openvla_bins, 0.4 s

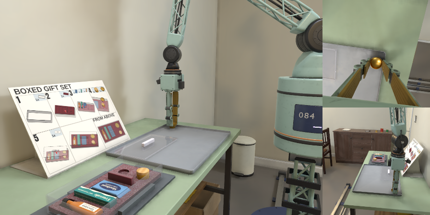R 59 67 1261, 1 99 17, 48 -15 86, 47. Base. Camera 328, -1 -99 -17

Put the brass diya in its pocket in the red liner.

123 92 105 128 128 128 52 128 128 128
